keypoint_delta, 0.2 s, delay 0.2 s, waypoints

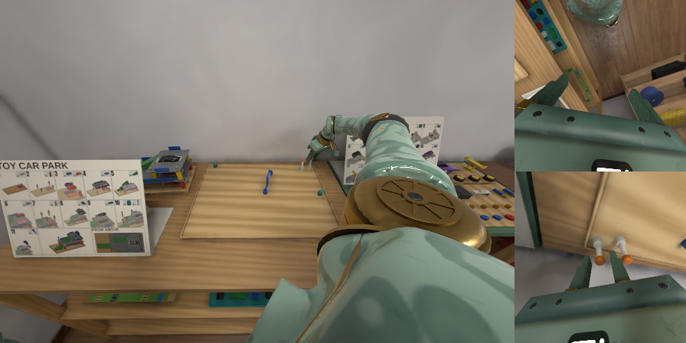R 270 478 708, -18 94 28, -84 0 -54, 34. L -320 281 -24, 1 100 0, -58 1 -81, 110. Base. Head -54 39. Camera 544, 0 62 78, 100 0 0

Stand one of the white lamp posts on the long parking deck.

R501500500469500482526500518 L501500500496499500498500498 B500500500
